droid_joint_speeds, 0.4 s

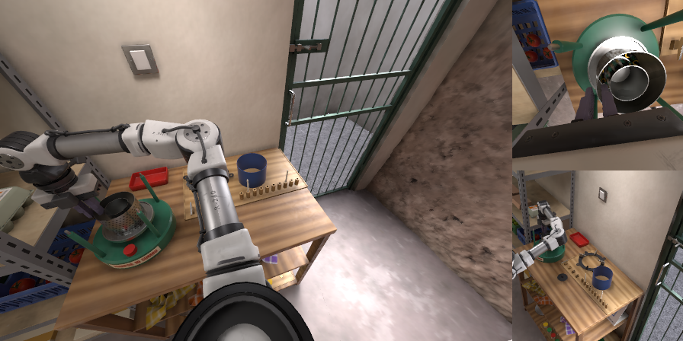R joints -3 106 -91 88 106 -90 77, 613 413 182, 1 -1 -100, 24 -97 1, 15. Torso joints 619. Base. Camera 252 -13 616, 72 -12 -68, -16 -99 0

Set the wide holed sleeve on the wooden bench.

[0.00, -0.01, -0.01, 0.01, -0.01, 0.01, 0.00, 1.00, 0.000, 0.000, 0.000, 0.000]
